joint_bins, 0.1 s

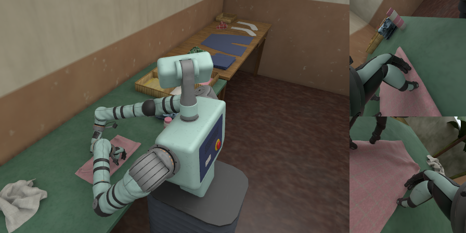R joints 70 10 -44 25 113 -83 -61, 576 -19 17, 0 0 -100, -12 99 0, 36, tips 13 15 105, 18 63 105, 3 64 105. L joints 38 17 -39 91 84 -88 -15, 422 -15 19, 0 0 -100, 0 100 0, 36, tips 13 -15 105, 18 -63 106, 3 -63 105. Torso joints 255. Base. Camera -255 678 1016, 37 -71 -60, -88 -47 2

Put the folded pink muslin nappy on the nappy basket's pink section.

129 127 128 125 128 128 126 112 128 128 128 128 128 128 128 128 128 128 128 128 127 128 129 127 113 128 128 128 128 128 128 128 128 128 128 128 128 128
